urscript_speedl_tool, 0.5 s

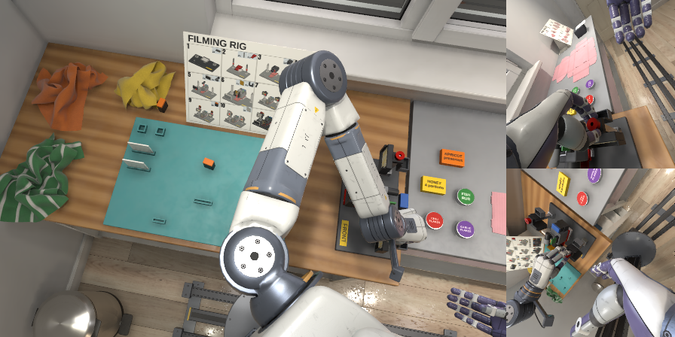R 456 861 -13, -94 -4 33, 4 97 24, 96, tips 15 -12 123, 21 106 124, 4 106 125, -13 107 122, -28 104 102. L 363 975 137, -1 100 1, -99 -1 -12, 16, tips 16 -32 124, 24 -63 125, 7 -63 125, -9 -40 61, -21 -40 54. Base. Camera 1139, 0 95 31, 100 0 0

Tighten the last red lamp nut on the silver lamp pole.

speedl(in_tool([0.000, 0.000, 0.000, 0.00, 0.00, 0.00]), a=5) # right
rq_move(0) # right
set_thumb([0.000, 0.000, 0.000]) # right
set_index([0.000, 0.000, 0.000]) # right
set_middle([0.000, 0.000, 0.000]) # right
set_ring([0.000, 0.000, 0.000]) # right
set_little([0.000, 0.000, 0.000]) # right
speedl(in_tool([-0.001, 0.000, 0.000, 0.01, 0.00, 1.22]), a=5) # left
rq_move(250) # left
set_thumb([0.000, 0.000, 0.000]) # left
set_index([0.000, 0.000, 0.000]) # left
set_middle([0.000, 0.000, 0.000]) # left
set_ring([-0.002, -0.002, -0.003]) # left
set_little([-0.002, -0.001, -0.005]) # left
set_base([0.000, 0.000, 0.000])
